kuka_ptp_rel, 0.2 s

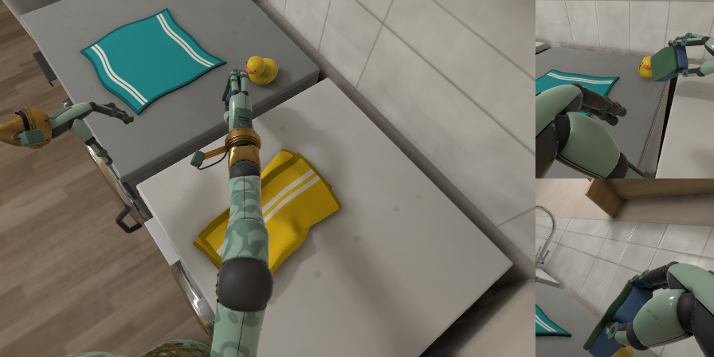R joints 130 1 11 70 -16 24 26, 643 -83 116, 67 39 -64, 72 -13 68, 50, tips 13 34 104, 19 96 101, 3 98 104. L joints 141 34 41 79 -21 -37 22, 502 95 141, -4 -68 -73, -100 6 0, 80, tips 13 7 104, 18 -86 105, 3 -85 105. Torso joints 529. Camera 191 -200 710, 44 2 -90, 15 -99 6

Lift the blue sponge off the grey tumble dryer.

R: PTP_REL {A1 2.71, A2 5.00, A3 4.94, A4 5.76, A5 -3.11, A6 -0.99, A7 3.24}
R: GRIP(35.4)
L: GRIP(80.6)
